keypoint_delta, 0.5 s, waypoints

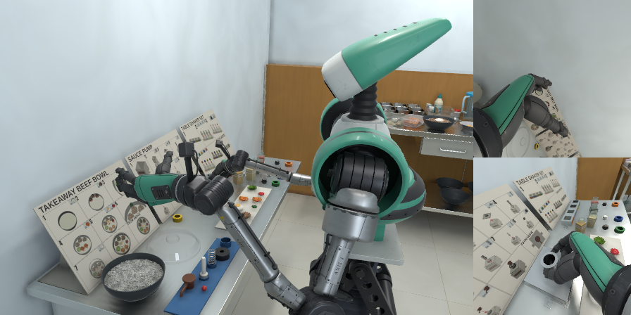R -100 654 1505, -69 70 17, 24 0 97, 19, tips 14 23 124, 15 69 125, 7 45 63, -10 43 56, -22 42 51. L -204 326 814, -34 -10 94, 91 -28 30, 96, tips 15 12 123, 21 -106 124, 4 -106 125, -13 -107 122, -28 -104 102. Base. Camera 797, 0 35 94, 100 -1 0

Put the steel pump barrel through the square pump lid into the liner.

R524471461497499483505499518t502488500i501512500m500498510r500498505l501498505 L500499500500501499501501499 B500500500
